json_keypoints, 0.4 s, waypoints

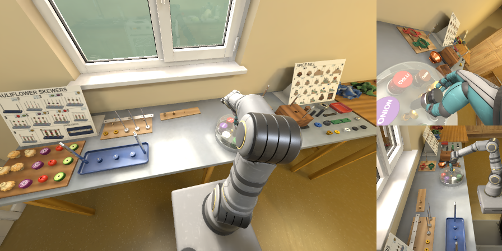R 412 -228 125, -1 0 -100, 11 -99 -1, 38, tips 13 14 104, 18 65 105, 4 64 105. Base. Camera 16 143 635, 64 -13 -75, -20 -98 0
{"arm": {"points": [413.1, -228.7, 245.1, 408.7, -199.2, 125.3, 415.2, -257.2, 125.0], "thumb": [13.0, 14.0, 104.4], "index": [17.9, 65.3, 105.1], "middle": [3.6, 64.5, 105.2]}, "base": [0.0, 0.0, 0.000]}

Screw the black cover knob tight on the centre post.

{"arm": {"points": [410.9, -227.7, 246.0, 388.4, -208.9, 126.0, 432.1, -247.2, 125.9], "thumb": [13.2, 14.2, 104.5], "middle": [3.7, 64.2, 105.2]}, "base": [-0.1, 0.3, 0.000]}
